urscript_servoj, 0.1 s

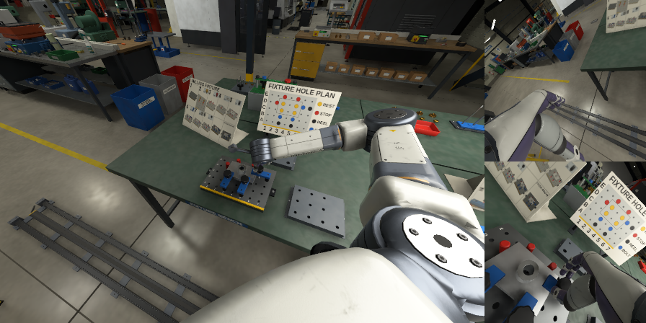R joints 81 61 -105 118 39 -84 110, 506 -320 954, 0 0 -100, 73 -68 0, 29, tips 27 29 123, 24 72 126, 6 73 125, -10 40 64, -21 39 58. L joints -7 75 45 119 80 -95 18, 413 466 1215, 0 0 -100, -100 0 0, 96, tips 15 12 123, 21 -106 124, 4 -106 125, -13 -107 122, -28 -104 102. Torso joints 780. Base. Head -28 47. Camera 122 -35 1492, 61 -32 -73, -47 -88 0
servoj([1.4212, 1.0703, -1.8258, 2.0630, 0.6813, -1.4585, 1.9283]) # right
rq_move(179) # right
set_thumb([0.027, 0.029, 0.123]) # right
set_index([0.024, 0.072, 0.126]) # right
set_middle([0.006, 0.073, 0.125]) # right
set_ring([-0.010, 0.040, 0.064]) # right
set_little([-0.021, 0.039, 0.058]) # right
servoj([-0.1245, 1.3077, 0.7847, 2.0716, 1.4040, -1.6579, 0.3080]) # left
rq_move(0) # left
set_thumb([0.015, 0.012, 0.123]) # left
set_index([0.021, -0.106, 0.124]) # left
set_middle([0.004, -0.106, 0.125]) # left
set_ring([-0.013, -0.107, 0.122]) # left
set_little([-0.028, -0.104, 0.102]) # left
set_torso([0.780])
set_base([0.000, 0.000, 0.0000])
set_head([-0.4849, 0.8126])

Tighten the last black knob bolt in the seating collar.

servoj([1.4184, 1.0718, -1.8280, 2.0631, 0.6788, -1.4524, 1.9241]) # right
rq_move(100) # right
set_thumb([0.011, 0.002, 0.122]) # right
set_index([0.023, 0.076, 0.125]) # right
set_middle([0.006, 0.077, 0.125]) # right
set_ring([-0.010, 0.040, 0.066]) # right
set_little([-0.021, 0.039, 0.060]) # right
servoj([-0.1247, 1.3102, 0.7816, 2.0694, 1.4046, -1.6548, 0.3083]) # left
set_base([0.000, 0.000, -0.0006])
